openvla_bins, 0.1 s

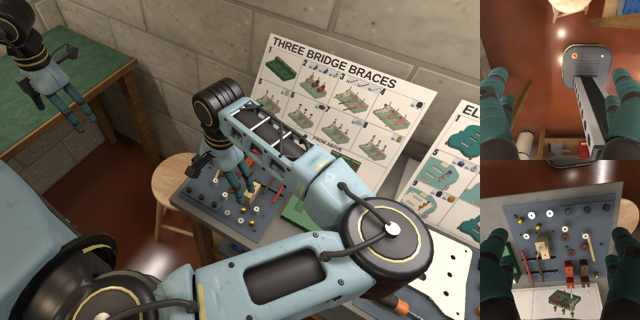R -39 39 665, -3 59 81, -79 -50 34, 112, tips 19 -66 131, 19 66 131, -19 66 131, -19 -66 131. L -404 -112 695, -2 59 81, 86 43 -29, 112, tips 19 66 131, 19 -66 131, -19 -66 131, -19 66 131. Base. Camera 1553, 2 -59 -81

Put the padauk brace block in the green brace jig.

137 119 135 128 145 151 211 128 131 128 128 125 128 128 125 128 128 131 128 128 128 128 128 128 128 255 128 128 128 128 128 128 128 128 128 128 128 128 128 128 128
